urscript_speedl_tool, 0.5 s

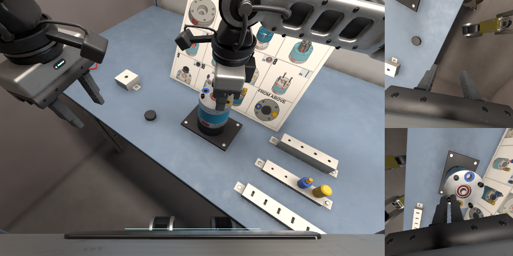R 65 300 263, 0 100 0, 12 0 99, 9. L -199 252 204, 0 100 0, -36 0 -93, 50. Base. Head 0 57. Camera 447, 0 84 54, 100 0 0

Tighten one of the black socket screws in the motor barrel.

speedl(in_tool([-0.001, 0.001, 0.000, 0.00, 0.00, 1.49]), a=5) # right
rq_move(238) # right
speedl(in_tool([0.000, 0.000, 0.000, 0.00, 0.00, 0.00]), a=5) # left
rq_move(139) # left
set_base([0.000, 0.000, 0.000])
set_head([0.00, 0.00])
